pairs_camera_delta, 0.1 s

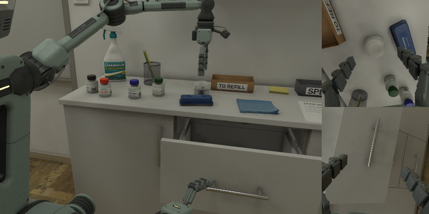R 119 253 685, 64 -3 77, -7 99 10, 116. L 166 -147 1068, 0 93 36, -25 35 -91, 96. Camera 577, 0 -93 -36

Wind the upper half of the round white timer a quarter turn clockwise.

R: position x=+0 y=+0 z=+0 | L: position x=+1 y=+28 z=+12 rotation rx=-0.1 ry=+0.0 rz=+0.0 grip=-8
